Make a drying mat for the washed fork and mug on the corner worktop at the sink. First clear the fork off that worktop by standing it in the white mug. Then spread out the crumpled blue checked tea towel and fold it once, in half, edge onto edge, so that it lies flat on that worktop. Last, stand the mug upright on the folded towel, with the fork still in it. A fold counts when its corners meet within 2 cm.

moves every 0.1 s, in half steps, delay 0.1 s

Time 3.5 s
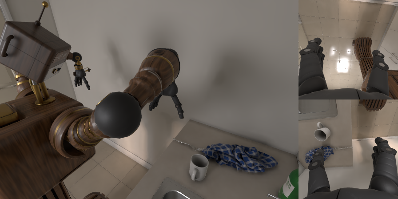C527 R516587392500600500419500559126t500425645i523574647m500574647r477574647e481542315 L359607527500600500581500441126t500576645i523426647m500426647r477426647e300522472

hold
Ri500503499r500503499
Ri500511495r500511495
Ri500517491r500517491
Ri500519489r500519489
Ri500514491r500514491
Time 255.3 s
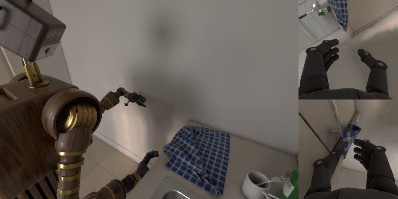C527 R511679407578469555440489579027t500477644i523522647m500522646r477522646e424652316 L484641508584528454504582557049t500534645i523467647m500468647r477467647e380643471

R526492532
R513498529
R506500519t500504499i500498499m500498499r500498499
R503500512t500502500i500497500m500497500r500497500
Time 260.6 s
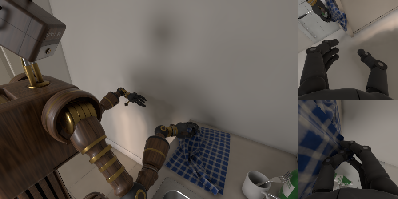C527 R572641424592523530512407535000t500499643i523491642m500512651r477491641e484638331 L483641508584528454504582557049t500534645i523467647m500468647r477467647e380643471

R603526521509514529500
R600526529509512529500
R598528532509510529500
R595528532510508527500
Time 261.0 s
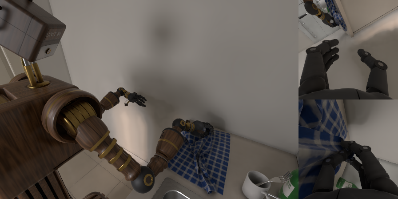C527 R595647429588542522536411527000t500499643i523491642m500512651r477491641e492639353 L483641508585528454504582557049t500534645i523467647m500468647r477467647e380643471

R585526530509506524500
R573524526507504520500
R557522520507502518500
R541516515506502512500
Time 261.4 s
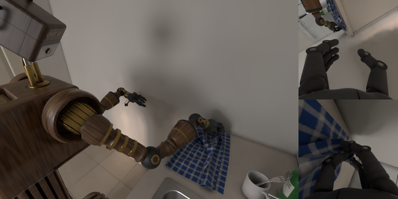C527 R614653434580555522552417519000t500499643i523491642m500513651r477491641e499631372 L484641508585528454504582557049t500534645i523467647m500468647r477467647e380643471

R525512511504502508500
R512506507
R505502504
R500500500500500500500
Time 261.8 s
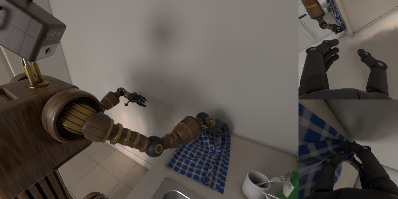C527 R619655436578559522557419517000t500499643i523491642m500513651r477491641e501627378 L483641508584528454504582556049t500534645i523467647m500468647r477467647e380643471

hold
R500500500
hold
hold
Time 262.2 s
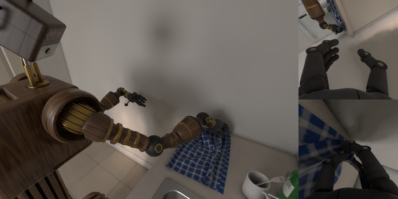C527 R619656437577559523557419517000t500499643i523491642m500513651r477491641e501627378 L483641508584528454504582557049t500534645i523467647m500468647r477467647e380643471

hold
hold
R501502498
R506506499
R508510499
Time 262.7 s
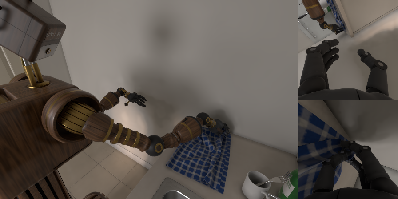C527 R620656436577559522557419517000t500499643i523491642m500513651r477491641e501627378 L483641508584528454504582557049t500534645i523467647m500468647r477467647e380643471

R510510497
R510508497
R508506499
R508502499502500501500t500510494i500504502m500482492r500505502
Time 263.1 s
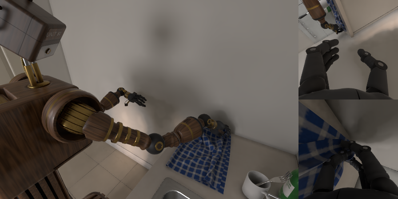C527 R622659436577559522557419517000t500499643i523491642m500513651r477491641e502625380 L483641508584528454504582557049t500534645i523467647m500468647r477467647e380643471

R508496499503504502500t500501499i500510504m500488494r500511504
R508494499508508503500t500487502i500518504m500500496r500518505
R507492500512512504500t500492502i500513504m500493496r500512504
R507490498514516505500t500483502i500516502m500501496r500516502
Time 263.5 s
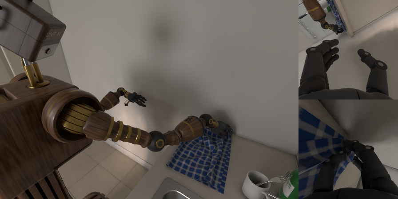C527 R624658436577560522559420509001t500493644i523504646m500511648r477505646e503623382 L483641508584528454504582556049t500534645i523467647m500468647r477467647e380643471

R508492496515520506500t500492501i500506501m500500498r500506501
R508494496518520506500t500488500i500512500m500510499r500512500
R508492496518520506500t500497500i500504500m500504500r500504500
R509494494514516505500t500492500i500510500m500510501r500510500
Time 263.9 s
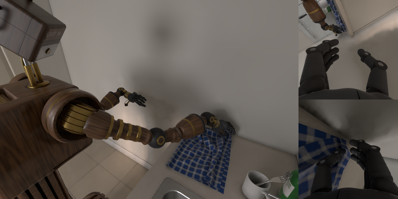C527 R626656435577561518563423489016t500482645i523515646m500515646r477515646e504620385 L483641508584528454504582556049t500534645i523467647m500468647r477467647e380643471

R509492494510512503500
hold
hold
hold
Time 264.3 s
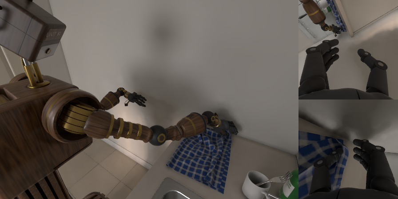C527 R627655434577561516563425482027t500477645i523522647m500522647r477522647e505618386 L483641508584528454504582556049t500534645i523467647m500468647r477467647e380643471

hold
R503500500510506500500
R503502500522514501500
R507504498530520500500
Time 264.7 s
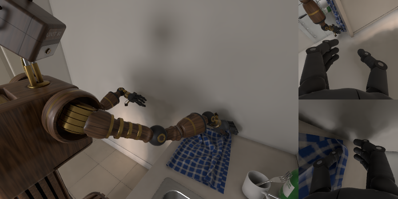C527 R627656434578560517562427473027t500477645i523522647m500522647r477522647e505618385 L483641508584528454504582556049t500534645i523467647m500468647r477467647e380643471

R508504496536526499500
R510504497537526500500
R510504500534522498500
R512502501527518497500
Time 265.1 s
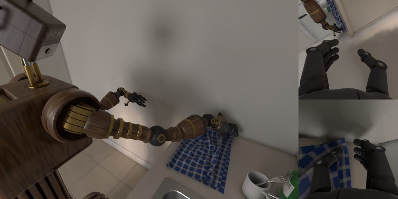C527 R630657434582555518554438443028t500477645i523522647m500522647r477522647e505619386 L483641508584528454504582557049t500534645i523467647m500468647r477467647e380643471

R510502503518514499500
R510498503510508500500
R510496503
R509490501
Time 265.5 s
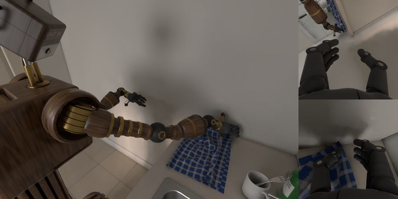C527 R632657434583553517550443434028t500476645i523522647m500522647r477522647e506614389 L483641508584528454504582557049t500534645i523467647m500468647r477467647e380643471

R503484500
R500476497
R496470495
R492468494
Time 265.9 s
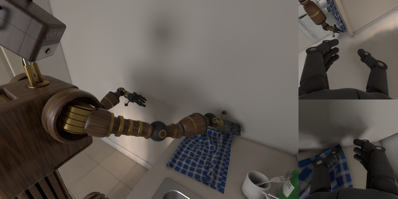C527 R632652434583553517550443434028t500476645i523522646m500522647r477522647e506615388 L483641508584528454504582556049t500534645i523467647m500468647r477467647e380643471

R489468495
R490476497
R491484499
hold
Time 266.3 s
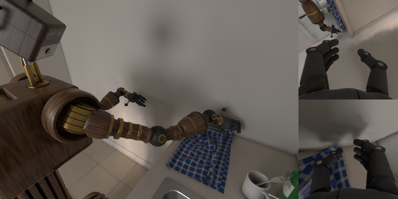C527 R630647433583553517550443435028t500476645i523522646m500522647r477522647e506618384 L483641508584528454504582556049t500534645i523467647m500468647r477467647e380643471

hold
hold
hold
R492494504
R484488508502500501500
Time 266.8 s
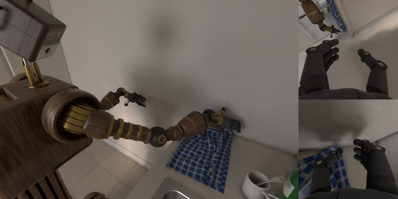C527 R630646433583553517550443435028t500476645i523522646m500522647r477522647e505619383 L483641508584528454504582557049t500534645i523467647m500468647r477467647e380643471

R471480516504498505500
R456470523507496508500
R434464526506494509500
R415462532505492514500
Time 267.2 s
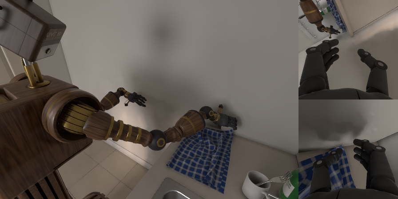C527 R622641438581555521553447434028t500476645i523522646m500522647r477522647e503625379 L484641508584528454504582556049t500534645i523467647m500468647r477467647e380643471

R396468540504488515500
R383476545501486516500
R378490552501484516500
R377500556503484517500
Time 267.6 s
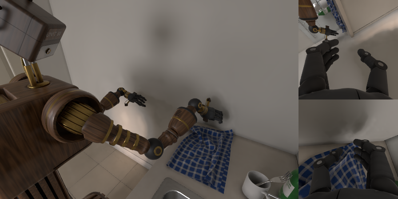C527 R598635447572563529564455438028t500476645i523522646m500522647r477522647e498632374 L483641508584528454504582556049t500534645i523467647m500468647r477467647e380643471

R379508557503486517500
R381510557501486516500
R388510552502488514500
R399506543502490514500
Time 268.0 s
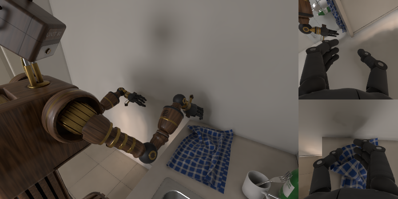C527 R571637459561570537575464445028t500476645i523522646m500522647r477522647e490640379 L483641508584528454504582556049t500534645i523467647m500468647r477467647e380643471

R418504531502492511500
R435502522501494508500
R455500514502496507500
R474500508501496506500
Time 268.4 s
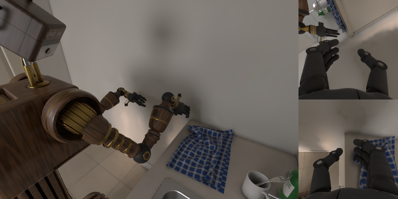C527 R554638466554573541580470448028t500476645i523522646m500522647r477522647e484645383 L483641508584528454504582556049t500534645i523467647m500468647r477467647e380643471

R488500503
hold
hold
hold
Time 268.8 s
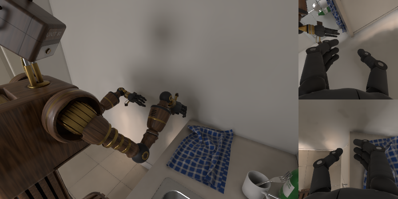C527 R551638467552574542581472449028t500476645i523522646m500522647r477522647e483645383 L483641508584528454504582556049t500534645i523467647m500468647r477467647e380643471

R500500497498500499500t500492500i500509500m500508500r500508500
R501502496496498495500t500490500i500510500m500510500r500510500
R501504491493494492500i500509500
R502506487489492492500
R504508481485490487500
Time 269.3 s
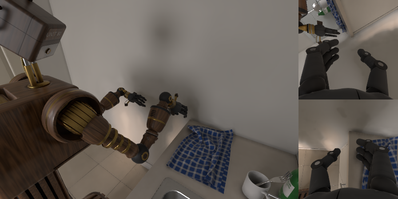C527 R552639465554574540582466453045t500468645i523531647m500531647r477531647e483646382 L483641508584528454504582556049t500534645i523467647m500468647r477467647e380643471

R505510476482488484500
R506514472477486481500
R505516469475482477500
R505516466473482476500
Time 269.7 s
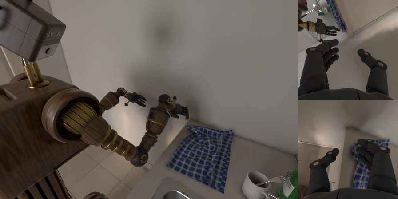C527 R553642460560572535580449468047t500467645i523532647m500532647r477532647e481648377 L483641508584528454504582556049t500534645i523467647m500468647r477467647e380643471

R506518465472482477500
R506518468472482477500
R510520470473482476500
R518526476473482476500
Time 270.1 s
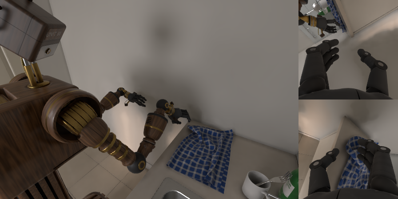C527 R555646452568567529572431492047t500467645i523532647m500532647r477532647e478651370 L483641508584528454504582556049t500534645i523467647m500468647r477467647e380643471

R523532482475482477500
R529530491479486482500
R533524499485490487500
R535514506491494491500
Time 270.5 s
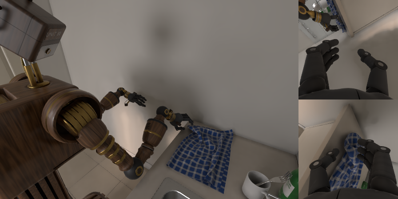C527 R561652449575561527560421514047t500467645i523532647m500532647r477532647e476652367 L483641508584528454504582557049t500534645i523467647m500468647r477467647e380643471

R533508509
R524504508
R514500505
hold
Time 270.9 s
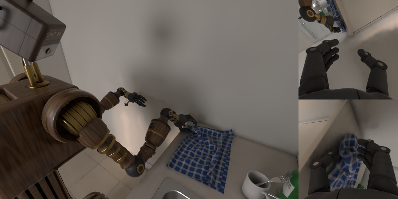C527 R567654451576560526557420517047t500467645i523532647m500532647r477532647e478651370 L484641508584528454504582557049t500534645i523467647m500468647r477467647e380643471

R501498498
hold
R500500500
R500500500502502501500
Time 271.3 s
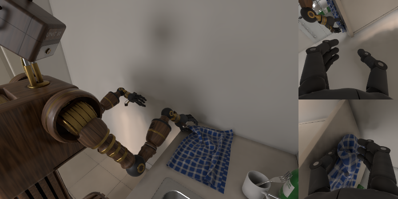C527 R568654451576560526557420517047t500467645i523532647m500532647r477532647e478651369 L483641508584528454504582556049t500534645i523467647m500468647r477467647e380643471

R500500497506506502500t500505499i500498500m500497500r500497500
R499502494512512504500t500503500i500497500m500496500
R499502494514514505500t500505500i500495500m500495500r500495500
R499502494514514505500t500502500i500498500m500498500r500498500
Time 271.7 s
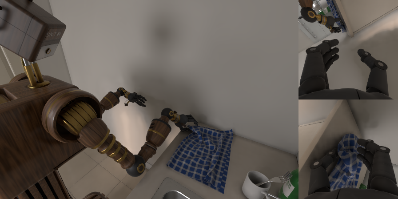C527 R568655450576560525560420508042t500469645i523530647m500529647r477530647e478651369 L483641508584528454504582556049t500534645i523467647m500468647r477467647e380643471

R498502496514514505500t500510498i500495499m500495499r500495499
R498502496512512504500t500505500i500495500m500495500r500495500
R496502495506508502500m500495500
R495502496t500503501i500496500m500496500r500496500
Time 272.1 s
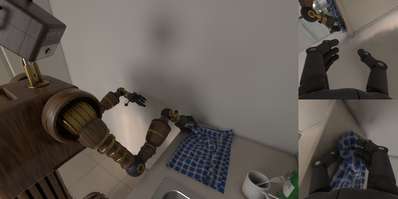C527 R567655449576560524563422495031t500475644i523525646m500524646r477525646e477651369 L483641508584528454504582556049t500534645i523467647m500468647r477467647e380643471

R494502498t500504500i500496500m500495500r500495500
R494504498t500504500i500495500m500495500r500495500
R494504498t500504500m500495500r500495500
R493502500t500504500i500496500m500495500r500495500
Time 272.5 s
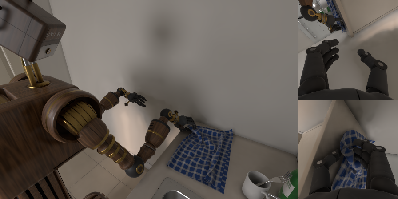C527 R566656449576560523563422494023t500479645i523520646m500519647r477520646e476652369 L483641508584528454504582556049t500534645i523467647m500468647r477467647e380643471

R494502501t500504500i500496500m500495500r500495500
R496502502t500504500i500496500m500495500r500495500
Rt500504500i500496500r500496500
Rt500502500i500499500m500499500r500499500
